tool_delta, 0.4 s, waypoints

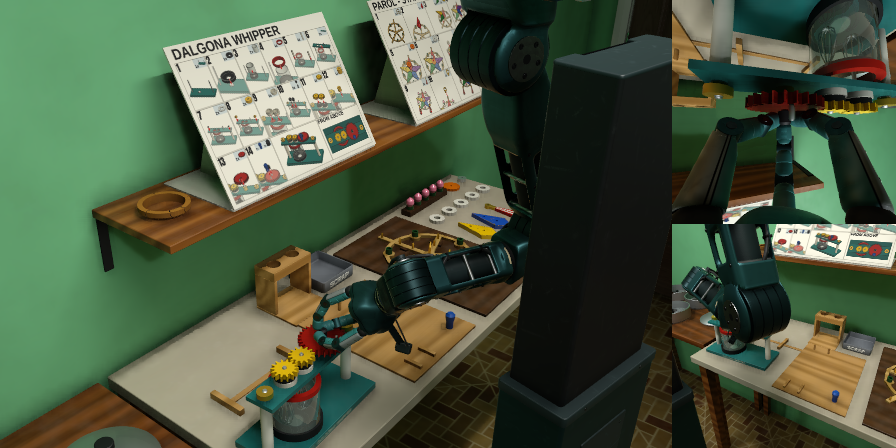R -24 728 1030, -76 58 29, -58 -41 -71, 6, tips 0 -13 151, 14 8 151, -4 2 151. Base. Camera 1698, 0 45 89, 100 0 0

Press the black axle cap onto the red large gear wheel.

R503498502500501500494t499515492i477492487m515494491 B500500500
